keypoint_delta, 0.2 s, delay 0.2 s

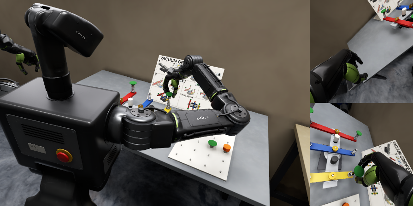R 108 471 855, 0 100 1, -55 -1 83, 36, tips 15 21 125, 24 72 126, 6 72 126, -10 41 61, -22 40 55. L -567 395 861, 0 100 0, -56 0 -83, 20, tips 15 -22 124, 15 -71 125, 7 -44 74, -10 -40 66, -21 -39 60. Base. Camera 660, 3 53 85, 100 -6 0

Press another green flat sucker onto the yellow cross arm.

R500509501492500512509500486t500505499i500497499m500497499r500500500l500500500 L500500500503500504497500496t499500500i500500500m500500500r500500500l500500500 B500500500
